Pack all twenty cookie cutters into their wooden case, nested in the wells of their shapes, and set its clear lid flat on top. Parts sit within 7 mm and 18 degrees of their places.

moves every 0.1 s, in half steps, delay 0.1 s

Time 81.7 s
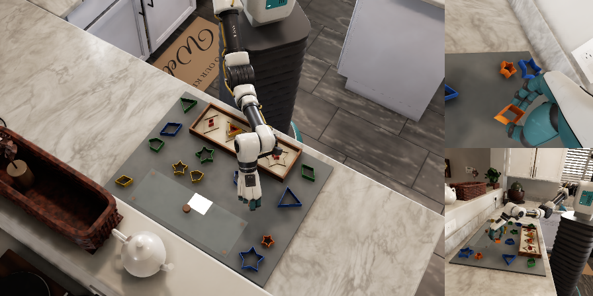C558 R527889438500600500511500401024t515526624i523564625m506564625r490542556l478542551e518849542

hold
R502494502
hold
R502492502
R502494502
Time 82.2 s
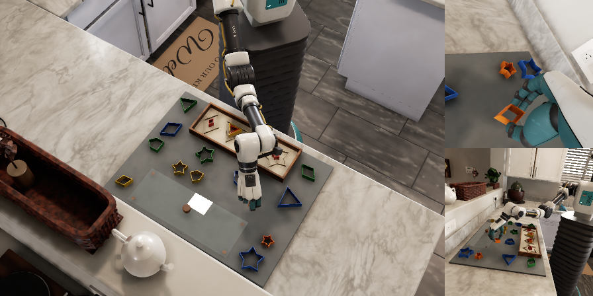C558 R527889438500600500511500401024t515526624i523564625m506564625r490542556l478542551e518849541

hold
Rt499510498r499501499
hold
hold
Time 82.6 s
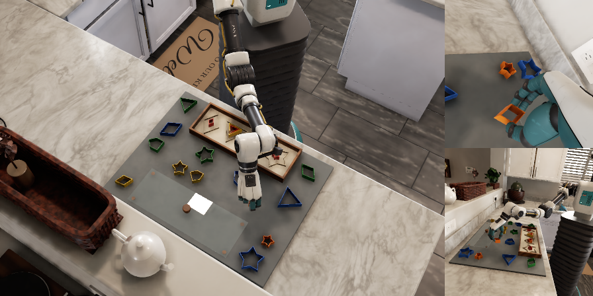C558 R527888438500600500511500401024t515526624i523564625m506564625r490543556l478542551e518849541

B495496500
B487490500
B479483500
B473478500
